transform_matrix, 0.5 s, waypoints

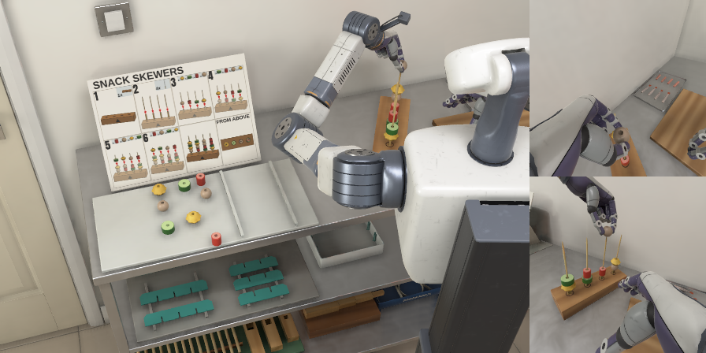R 536 -93 153, -3 48 -88, 94 32 14, 96, tips 15 -12 123, 21 106 124, 4 106 125, -13 107 122, -28 104 102. L 668 52 235, -9 -49 -87, -98 19 0, 11, tips 16 -29 125, 16 -64 125, 7 -44 66, -10 -42 59, -22 -40 54. Base. Camera -840 372 1261, 72 3 -69, 2 -100 -1
right matrix: -0.349 0.937 -0.034 0.536 0.815 0.321 0.482 -0.093 0.462 0.140 -0.876 0.153; gripper: 0.096; thumb: 0.015 -0.012 0.123; index: 0.021 0.106 0.124; middle: 0.004 0.106 0.125; ring: -0.013 0.107 0.122; little: -0.028 0.104 0.102
left matrix: -0.167 -0.982 -0.091 0.668 -0.851 0.190 -0.490 0.052 0.499 -0.004 -0.867 0.235; gripper: 0.011; thumb: 0.016 -0.029 0.125; index: 0.016 -0.064 0.125; middle: 0.007 -0.044 0.066; ring: -0.010 -0.042 0.059; little: -0.022 -0.040 0.054
base: 0.000 0.000 0.000

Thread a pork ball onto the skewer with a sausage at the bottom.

left matrix: -0.166 -0.982 -0.091 0.669 -0.851 0.189 -0.490 0.052 0.499 -0.004 -0.867 0.218; gripper: 0.000; thumb: 0.016 -0.035 0.123; index: 0.016 -0.058 0.124; middle: 0.007 -0.044 0.067; ring: -0.010 -0.040 0.060
